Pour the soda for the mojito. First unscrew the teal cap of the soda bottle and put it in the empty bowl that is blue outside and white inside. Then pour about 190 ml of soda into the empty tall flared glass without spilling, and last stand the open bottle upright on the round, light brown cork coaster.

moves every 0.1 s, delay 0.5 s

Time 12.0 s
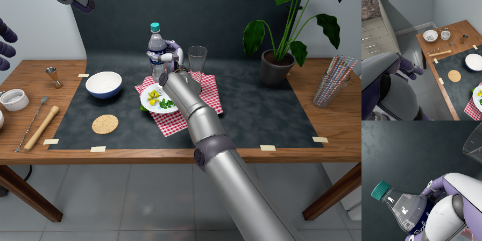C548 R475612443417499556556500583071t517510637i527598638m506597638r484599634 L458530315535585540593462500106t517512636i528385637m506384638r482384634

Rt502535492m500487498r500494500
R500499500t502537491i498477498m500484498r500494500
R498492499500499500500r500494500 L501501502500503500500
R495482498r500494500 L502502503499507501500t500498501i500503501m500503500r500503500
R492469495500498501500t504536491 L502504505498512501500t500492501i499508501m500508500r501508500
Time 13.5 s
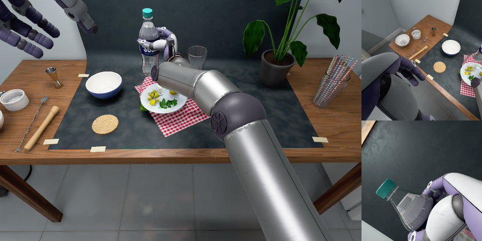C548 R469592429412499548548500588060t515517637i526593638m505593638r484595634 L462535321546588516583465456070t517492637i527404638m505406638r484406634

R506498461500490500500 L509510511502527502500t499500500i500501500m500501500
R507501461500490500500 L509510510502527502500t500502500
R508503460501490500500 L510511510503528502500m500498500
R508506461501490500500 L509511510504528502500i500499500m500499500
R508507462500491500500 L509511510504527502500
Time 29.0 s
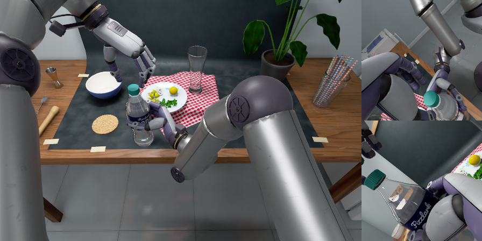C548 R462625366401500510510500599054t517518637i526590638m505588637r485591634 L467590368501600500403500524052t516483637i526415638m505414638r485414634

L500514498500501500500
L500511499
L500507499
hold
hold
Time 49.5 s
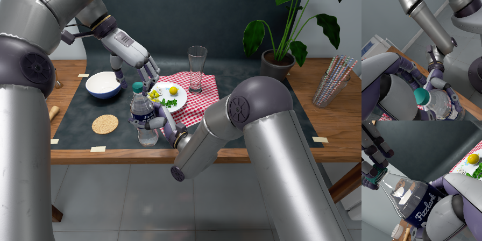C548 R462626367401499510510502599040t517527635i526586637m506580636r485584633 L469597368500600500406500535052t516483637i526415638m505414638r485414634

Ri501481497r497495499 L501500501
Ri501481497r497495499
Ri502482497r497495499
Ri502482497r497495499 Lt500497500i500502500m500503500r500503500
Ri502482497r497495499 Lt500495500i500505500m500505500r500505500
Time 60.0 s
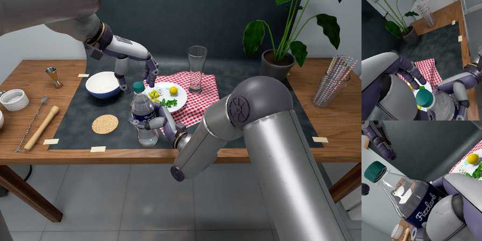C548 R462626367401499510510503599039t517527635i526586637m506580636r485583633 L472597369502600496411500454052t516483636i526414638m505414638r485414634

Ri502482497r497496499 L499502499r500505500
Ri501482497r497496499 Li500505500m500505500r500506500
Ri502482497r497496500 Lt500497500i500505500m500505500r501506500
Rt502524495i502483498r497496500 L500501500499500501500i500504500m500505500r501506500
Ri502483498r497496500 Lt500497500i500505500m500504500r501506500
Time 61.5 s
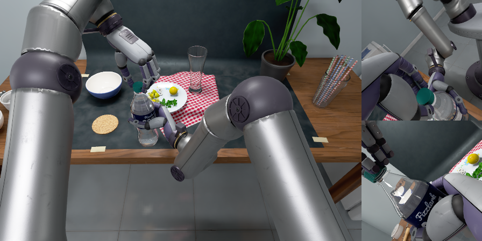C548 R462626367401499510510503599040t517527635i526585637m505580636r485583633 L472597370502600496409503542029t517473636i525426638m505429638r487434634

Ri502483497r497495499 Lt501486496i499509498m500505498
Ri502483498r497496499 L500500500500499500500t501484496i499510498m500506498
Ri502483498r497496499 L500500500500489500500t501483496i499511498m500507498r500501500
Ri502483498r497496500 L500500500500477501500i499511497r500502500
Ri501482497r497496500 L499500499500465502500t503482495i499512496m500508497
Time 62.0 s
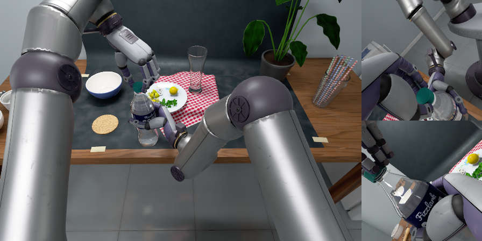C548 R462626367401499510510503599040t517527635i526586637m506580636r485584633 L472597370502600495409503542026t517470636i524427638m506429638r487433634

Ri501482497r497496500 L500500499500456502500t504479494i499513496
Ri501482497r497495499 L500500498500451502500t504477493i499514496m500509497
Ri502483497r497495499 L501500499500451502500t505475492i499515496
Ri502483498r497495499 L501500499500455502500
Ri502483498r497496499 L500500499500458502500m500509496
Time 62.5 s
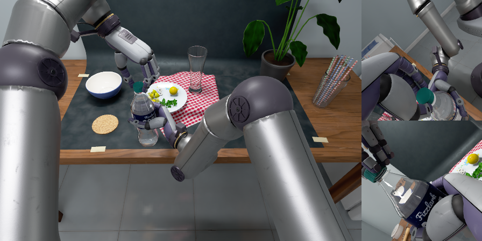C548 R462626367401499510510503599040t517527635i526586637m506580636r485584633 L472597370502600495403503526025t515470636i524427638m505430638r487434634

Ri502483498r497496499 L501501499501462502500
Ri501483497r497496499 L502501499501467502500
Ri501483497r497496500 L502500499500470502500
Ri501483497r497496500 L502500500500470502500
Ri502483498r497496500 L502500500501470502500
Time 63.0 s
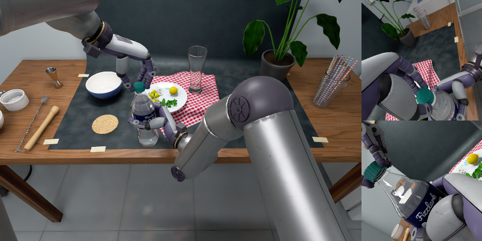C548 R462626367401499510510502599039t517527635i526585637m505580636r485583633 L472597369502600494417498444024t515469636i524428638m505430638r487435634

Ri502483498r497495499 L502500500501471501500
Ri502483498r497495499 L502500501500471501500
Ri501483497r497495499 L502500501499465502500
Ri501483497r497496499 L502500501500457503500
Rt502524494i501483497r497496499 L502499502500452503500
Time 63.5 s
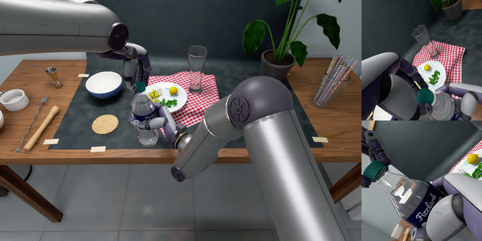C548 R462626367401499510510502599039t517527635i526585637m505580636r485584633 L472597369502600494466495406024t516469636i524428638m505430638r487435634

Ri502483498r497496500 L502499502500450503500
Ri501483498r497496500 L501499502500451503500
Ri501483498r497496500 L501499502499450503500t506475492i499515495
Ri501482498r497495499 L501499502499451503500
Rt501523495i501482498r497495499 L501499502499451503500
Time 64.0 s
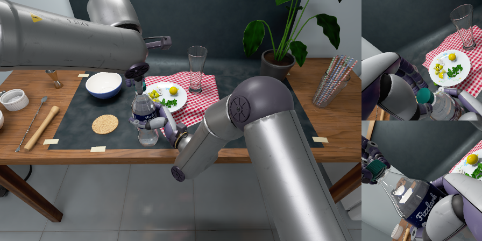C548 R463626367401499510510503599039t517527635i526585637m505580636r485584633 L472597369502600495528494404024t516469636i524428638m505430638r487435634

Ri501481497r497495499 L501499501499456502500
Ri501481497r497496499 L501499501499464502500
Ri501481497r497496499 L500499501499477502500
Ri501481497r497496500 Lt505478493i499514496m500508497
Rt500523494i501481497r497496500 L500499500500498500500t502490498i499506499m500504499
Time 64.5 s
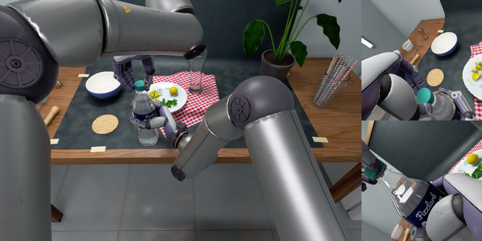C548 R463626368401499510510503599039t518528635i526587637m505581636r485584633 L472597370503600496594496465024t516469637i524428638m506430638r487435634

Ri501481497r497496500 Lt500501500i500499500m500499500
Ri501481497r497495499 L501499501t500501500r500499500
Ri501482497r497495499 Lt500501500i500499500m500499500r500498500
Ri501482497r497495499 Lt500502500i500498500m500499500r500497500
Ri501482497r497496499 Lt501504500i500497500m500497500r500495500
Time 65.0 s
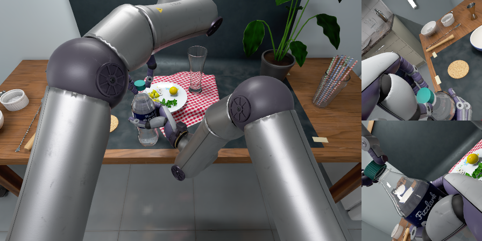C548 R462626368400499510510503599040t518528635i526587637m505581637r485584633 L472597370502600495598499517024t516469637i524428638m505430638r487435634

Ri501482498r497496499 Lt501509500i501491499m500489499r499490500
Ri501482498r497496500 Lt500510500i501490499m500487498r499485500
Ri501482498r497496500 Li501493500m500489499r499486500
Ri501482497r497496500 Lt500504500i500498500m500496500
Ri501482497r497496499 Lm500500501
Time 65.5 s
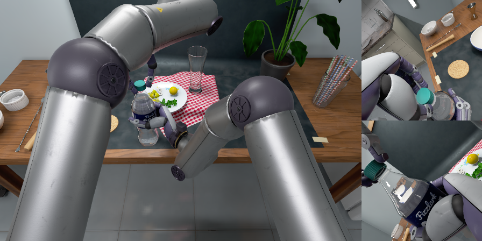C548 R462626368401499510510503599039t518528635i526586637m505581637r485584633 L472596370502600495598499518029t516472637i525425639m506427638r487433634

Ri501482497r497495499
Ri501482497r497496499 L500500500500509499500m500501500
Ri501482497r497496500 L500500500500523499500
Ri501482497r497496500 L500500499501537498500
Ri501483497r497496500 L500500499501547498500
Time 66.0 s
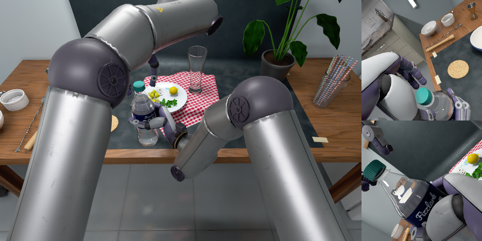C548 R462626367401499510510503599039t517528635i526586637m506581637r485584633 L472596370502600495598499518052t516482637i526414638m505413637r485415634

Ri501483497r497496499 L499499498501552497500
Ri501483498r497495499 L500500498501554497500
Ri501483498r497496499 L500500499501554497500
Ri501483498r497496500 L499501499501554497500
Ri501482497r497496500 L499500499501550497500
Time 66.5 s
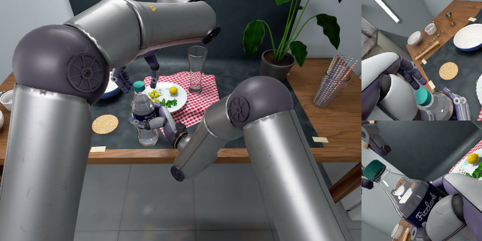C548 R462626367401499510510503599039t517527635i526586637m506581636r485584633 L473597370502600495599497486052t516483637i526415638m506414638r485414634

Ri501482497r497496500 L499500499501543497500
Ri501482497r497495499 L499500499500540497500
Ri501482497r497495499 L498500500500535497500
Ri501482498r497495499 L498499501501532497500
Ri501483498r497496500 L498499501501530498500
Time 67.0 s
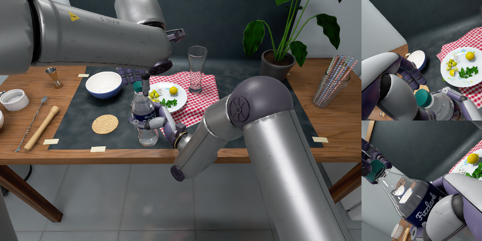C548 R462626367401499510510503599039t517528635i526586637m505581636r485584633 L472597370501600494541494409052t516483637i526415638m506414638r485414634

Ri501482497r497496500 L499500501500529499500
Ri501482497r497496500 L499501501500530499500
Ri501482497r497495499 L499500500500530498500
Ri501483497r497495499 L499500500500531498500
Ri501482497r497495499 L500500500500536498500
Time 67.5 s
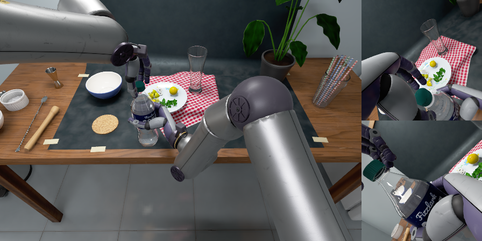C548 R462626367401500510510503599039t517527635i526586637m505581636r485584633 L472597369502600495470496405052t516483637i526415638m506414638r485414634

Ri501483498r497496499 L499501501499544498500
Ri501483498r497496499 L499501501499550498500
Ri501483497r497496500 L499501501499551497500
Ri501482497r497496500 L499501501499548498500
Ri501482497r497496500 L498502501499542499500
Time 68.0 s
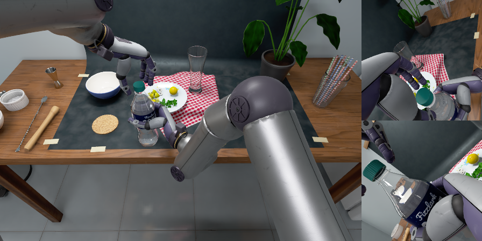C548 R462626367401500510510503599039t517527635i526586637m506581636r485584633 L472596369502600496424499434052t516483637i526415638m506414638r485414634

Ri501483498r497496499 L499502500499529499500
Ri501483498r497495499 L499502500499513500500
Ri501483497r497496499
Ri501482497r497496500
Ri501482497r497496500
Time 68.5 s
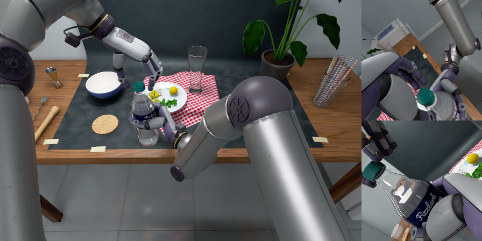C548 R462626367401499510510503599039t517527635i526586637m506581636r485584633 L472596370502600497401503516052t516483637i526415638m505414638r485414634

Ri501483498r497496500
Ri501483498r497495499 L499500499t500498500i500502500m500502500r500503500
Ri501483497r497495499 L498500498t500495500i500505500m500505500r501506499
Ri501482497r497496499 L497500497t500495500
Ri501482497r497496500 Lt500495500i500505500m500505500r500505500
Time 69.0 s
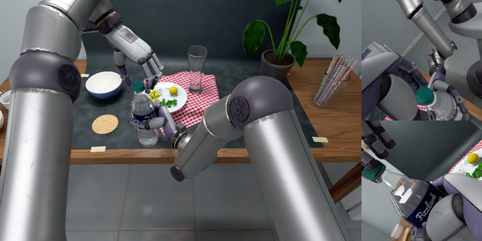C548 R462626367401499510510503599039t517527635i526586637m505581636r485584633 L472596370502600496409504541052t516483637i526415638m506414638r485414634

Ri501483498r497496500 Lt500496500i500504500m500505500r500504500
Ri501483498r497496500 Lt500496500i500504500m500505500r500504500
Ri501483497r497495499 Lt500496500i500504500m500505500r500505500
Ri501482497r497495499 Lt500496500i500504500m500505500r500505500
Ri501482497r497495499 Lt500495500i500504500m500499500r500505500
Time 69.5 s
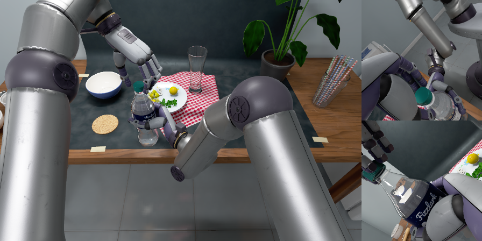C548 R462626367401499510510503599039t517527635i526586637m506581636r485584633 L471597369502600496409503541044t516479637i525419638m505418638r486419634

R501501500i501483497r497496499 L500500499500490500500t500495500i500504500r500505500
Ri501483497r497496500 L499500499500478501500t500495500i500499500r500505500
Ri501483498r497496500 L499500499499466502500t500495500i500499500r500505500
Ri501483498r497496500 L500500500499457502500t500495500r500505500
Ri501482498r497495499 L500499499500453502500t500499500r500502500
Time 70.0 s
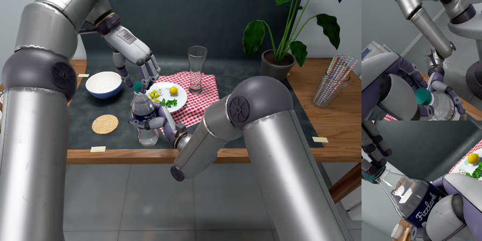C548 R462626367401500510510503599039t517528635i526586637m505581636r485584633 L471596369502600496409504541032t517473637i525425638m505425638r486426634

Ri501482497r497495499 L500499499501452502500t501492498i499506499m500504499r500496500
Ri501482497r497495499 L500499499501455502500t502483494i499512497m500507498
Ri501482497r497496499 L500499500501458502500t503475491i499516495m500510497
Ri501482497r497496500 L500499501501463502500i499516495
Ri501482497r497496500 L500498500500467502500i499517495m500510497
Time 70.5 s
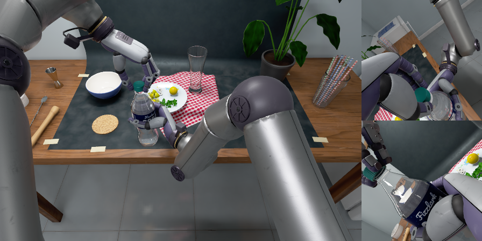C548 R462626367400499510510503599039t517528635i526586637m506581636r485584633 L471597369502600494400501495027t516467637i525425638m506422638r487434634

Ri501482497r497496500 L501498500500469502500t501477491
Ri501482497r497496499 L501499501500470502500
Ri501482497r497495499 L501498501501471502500
Ri501482497r497496499 L501498501501472502500
Ri501482497r497496500 L500498501500471501500
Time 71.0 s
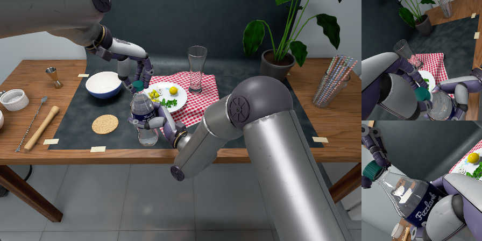C548 R462626367400500509509503600039t517528635i526586637m505581636r485584633 L471597368502600495435497424024t518464636i524426638m506423638r487430634

Ri501482497r497496500 L500498501500465501500
Ri501482497r497496500 L500498501500458502500
Ri501482497r497496499 L501497502500455503500
Ri501482497r497496499 L500497502499453503500
Ri501482497r497496500 L500497501499452502500
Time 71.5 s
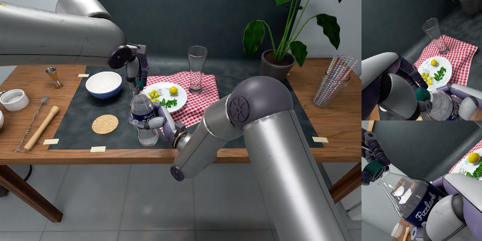C548 R462626367400500509509503600039t517528635i526586637m506581636r485584633 L471597368502600495484495401023t517465636i524427638m505423638r487430634

Ri501482497r497496500 L500499501499452503500
Ri501482497r497496500 L500501501499452503500
Rt502523494i501482497r497496499 L500501501498453503500
Ri501483497r497496499 L500501500498459502500
Ri501483497r497496500 L500502500498467502500
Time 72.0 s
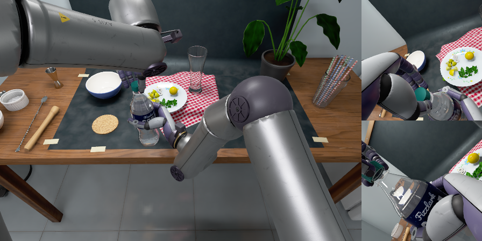C548 R462626367400500510510503599039t516528635i526586637m505580636r485584632 L472596369503600495557494418023t517464636i524427638m506423638r487430634

Ri501483498r497496500 L499500500499480501500
Ri502483498r497496500 L500497500
Ri501483497r497496499 L500493500499499500500
Ri501482497r497495499 L500490501
Ri501482497r497496499 L500487500500500500500
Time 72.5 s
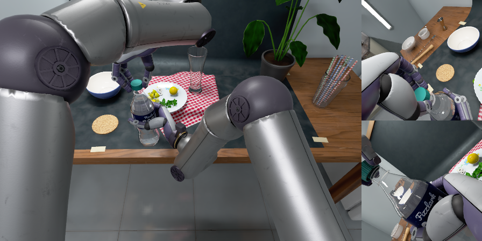C548 R462626367401500510510503599039t516528635i526585637m505580636r485584632 L472595369503600496599497489023t517465636i524427638m505423638r487430634

Ri501483498r497496500 L500485500
Ri501483498r497496500 L499486501
Ri501483498r497496500 L499489501
Ri501482497r497496499 L500493501
Ri501482497r497495499
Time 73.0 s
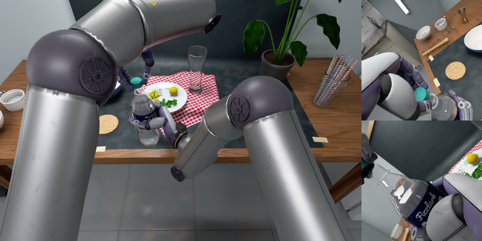C548 R462626367401500510510503599039t517528635i526586637m506580636r485584633 L472593369503600495600497507023t517464636i524427638m506423638r487430634

Ri501482497r497496499 L500500500
Rt503523495i501482498r497496500
Ri501483498r497496500 Lt501479493i499514496m500510496
Ri501482497r497496500 L496499506500503500500t501481494i499513497m500509497
Ri501482497r497496499 L491498514500507500500t500483495i499512497
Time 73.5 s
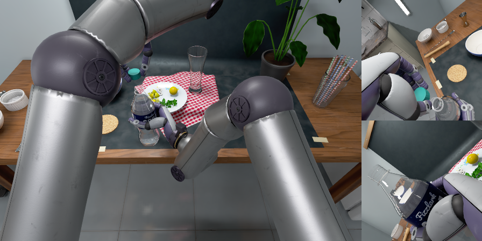C548 R462626367401499510510503599039t517528635i526586637m505580636r485584633 L471586370503600495600497507023t517464636i524427638m505423638r487430634

Ri501482497r497496499 L484501523500513501500t501484495i499511497m500508497
Ri501483497r497496500 L479504530500518501500t501484495i499510497
Ri501483497r497496500 L474510537499522502500t501485495i499509497m500507497
Ri501483498r497496500 L471517541499525503500
Rt502523494i501483498r497495499 L469523542498527503500t501485496
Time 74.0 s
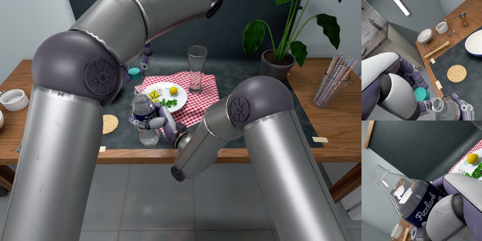C548 R462626367401499510510503599039t517528635i526586637m506580636r485584633 L471586370503600495600497506023t517465636i524427638m505423638r487430634

Ri501483498r497495499 L470526540498527504500
Ri501482497r497496499 L470530539498527505500i499508498
Ri501482497r497496500 L471532537498527505500m500506498
Ri501482497r497496500 L471534536498528505500
Ri501482497r497496500 L472535535499528505500t502486496
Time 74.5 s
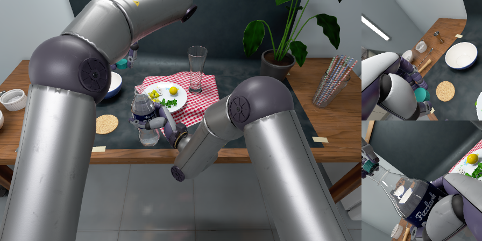C548 R462626367401500510510503599039t517528635i526586637m505580636r485584633 L458590388498600493596500471024t516466636i524428638m506423638r487430634

Ri501482497r497495499 L473536533500527505500
Ri501482497r497495499 L473538531500528505500
Ri501483497r497495499 L474540528500528505500
Ri501483497r497496500 L476542525500527505500
Ri501483498r497496500 L478545522501527505500
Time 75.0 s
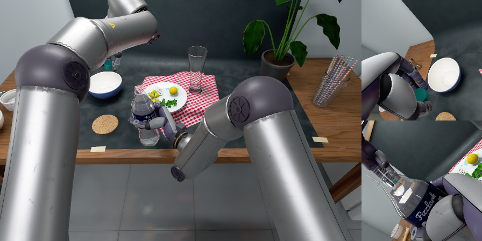C548 R462626367401500510510503599038t517528635i526586637m505580636r485584633 L441606408485599491569504428024t516466637i524427638m505423637r487430634

Ri501483498r497496500 L480545518501526504500
Ri501483498r497495499 L485543511500523503500
Ri501482497r497495499 L490536507500518502500
Ri501482497r497495499 L493529503501514501500
Ri501482497r497496499 L496521502501510501500
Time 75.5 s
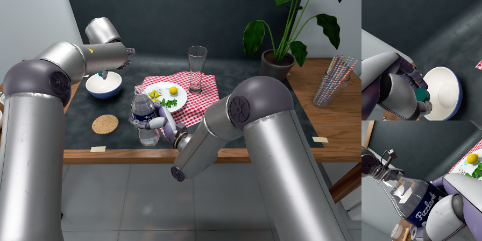C548 R462626367401500510510503599038t517528635i526586637m505580636r485584633 L426626424473596500525507403024t516466637i524427638m506423637r487430634

Ri501482498r497496500 L497517501500507501500
Ri501482498r497496500 L497514500500506501500
Ri501482498r497496500 L497508500501504500500
Ri501482497r497495499 L500503500
Ri501482497r497495499
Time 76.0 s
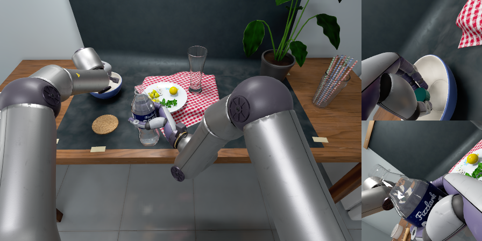C548 R462626367401500510510503599038t517528635i526586637m505580636r485584633 L419646430469594512487508401024t516466637i524427638m505423637r487430634

Ri501482497r497495499
Ri501482497r497496500 Lt501488496i500507498m500505498
Ri501482497r497496500 L500499501t500495499i500503500m500502500
Ri501483497r497496500 L501499502t500501500i500499500m500499500
R501493500500502499500i501483497r497495499 L501499502t500501500i500499500m500499500r500499500
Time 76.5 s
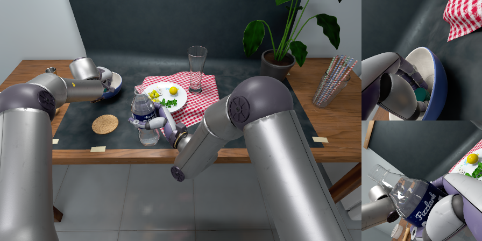C548 R462626367401500510510503599039t517528635i526586637m506580636r485584633 L417652430469594516477509403024t516466637i524428638m506423637r487430634

R503483501499504498500i501483497r497495499 L501499502t500502500i500498500m500498500r500497500
R507468504500507498500i501483498r497495499 Lt500502500i500498500m500498500r500497500
R514459507500510496500i501483498r497495499 Lt500505500i500496500m500496500r500495500
R524461510500513495500t504522495i501483498r497495499 L500496499500500499500t500509500i501495500m500495500r499491500
R533469514500515494500i501483498r497495499 L501490498501501498500m500497500
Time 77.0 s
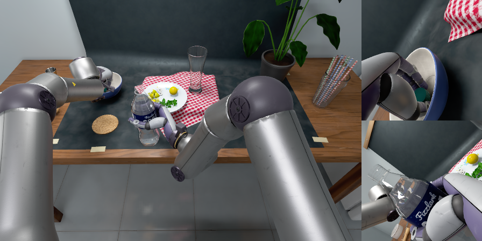C548 R462626367401500510510503599038t517528635i526586637m506580636r485584633 L418652430469594516478509403026t516467637i524427638m506422638r487430634

R538480516500516494500i501483497r497496500 L504479498502501496500m500501500
R542485518501516494500i501483497r497496500 L506469497504502493500
R543491519501516494500i501483497r497496500 L505459492506503491500m500502500
R544494519501516494500i501483498r497495499 L498450485507504490500
R544496519501516494500i501483498r497495499 L489451472507505489500
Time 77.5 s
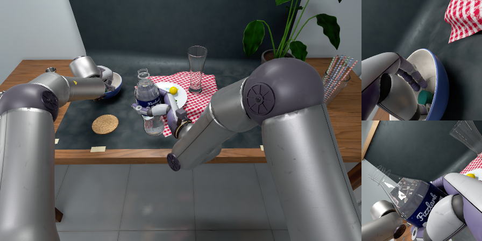C548 R469611371403505526526503597038t516528635i526586637m506580636r485584633 L418651431470594515478509403037t516473637i525422638m505418638r486423634

R544497520502516494500t504523494i501483498r497495499 L479457460507505488500
R542497519502515494500i501483497r497495499 L471467452507504489500
R543499520502515494500i501483497r497495499 L467472446507503489500
R542499520502516494500i501483498r497495499 L465477443508500490500
R540500521502516494500i501483498r497496500 L466481442509498490500
